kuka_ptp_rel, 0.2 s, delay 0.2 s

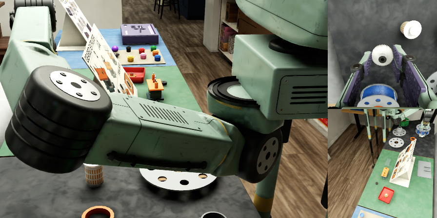R joints -39 113 72 115 62 96 7, 591 -167 169, 0 0 -100, -100 -4 0, 38. Torso joints 617. Base. Camera 428 569 549, -10 -90 -41, -99 10 1

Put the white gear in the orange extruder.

PTP_REL {A1 0.15, A2 0.17, A3 -0.08, A4 0.08, A5 -0.08, A6 0.01, A7 -0.26}
GRIP(30.4)
SET_base({forward -6.0, left -4.9, turn_left 0.00})
